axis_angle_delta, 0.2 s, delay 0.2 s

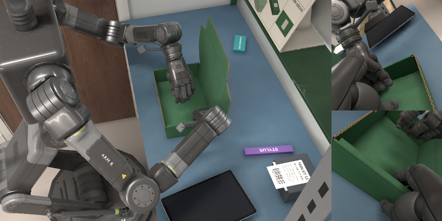R 436 -211 22, 0 0 -100, 14 99 0, 5, tips 15 47 121, 21 67 124, 4 67 124, -12 66 121, -27 66 109. L 391 -100 113, -6 -10 -99, -4 99 -10, 24, tips 15 -27 124, 21 -66 125, 4 -66 125, -12 -67 121, -27 -69 109. Base. Camera 127 -851 1036, 18 60 -78, 94 -33 -4

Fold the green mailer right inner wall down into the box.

right position: 0.0 0.0 0.0; rotation: -0.16 -0.40 -0.90 0.2; gripper: 0.0; thumb: 0.4 2.3 -1.3; index: -0.1 -1.6 -0.5; middle: 0.0 -0.7 -0.3; ring: 0.0 -0.6 -0.2; little: 0.0 0.0 0.0
left position: -4.0 -7.1 -1.6; rotation: -0.49 0.23 0.84 8.5; gripper: 2.4; thumb: 0.0 0.0 0.0; middle: 0.0 -0.1 0.0; ring: 0.0 0.0 0.0; little: 0.0 0.0 0.0
base: 0.0 0.0 0.0
